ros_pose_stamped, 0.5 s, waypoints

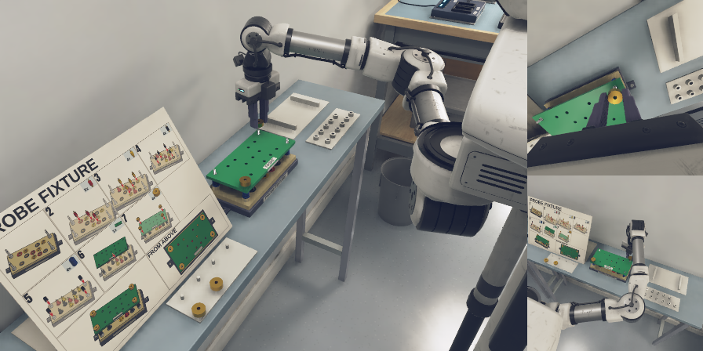R 734 -230 111, 0 0 -100, -21 -98 0, 25. Base. Camera 209 619 710, 41 -68 -61, -86 -51 -1
pose: {position: {x: 0.7343, y: -0.2305, z: 0.1112}, orientation: {x: 0.995, y: -0.104, z: -0.001, w: 0.002}}
gripper: {position: 0.0249}
base: {forward: 0.0000, left: 0.0000, turn_left: 0.000}

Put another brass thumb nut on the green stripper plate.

pose: {position: {x: 0.7353, y: -0.2322, z: 0.1052}, orientation: {x: 0.996, y: -0.087, z: 0.002, w: -0.002}}
gripper: {position: 0.0000}
base: {forward: -0.0005, left: 0.0000, turn_left: 0.000}
